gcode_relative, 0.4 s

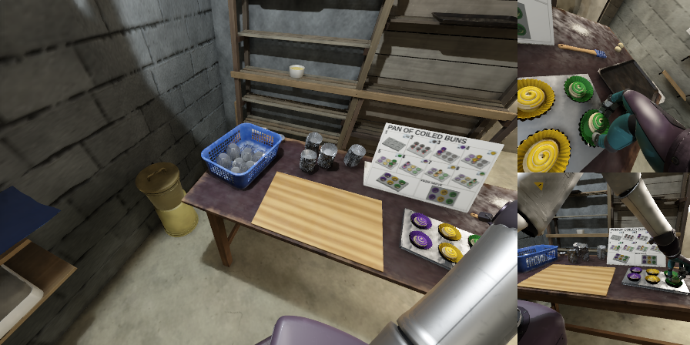R 542 -441 53, 0 0 -100, 46 -89 0, 38, tips 15 19 125, 24 73 125, 7 71 125, -10 41 62, -21 40 56. Camera 19 182 744, 66 26 -70, 36 -93 0

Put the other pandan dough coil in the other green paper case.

G91 G1 X-0.5 Y-0.2 Z-3.2 A0.0 B0.0 C0.0 S22.5
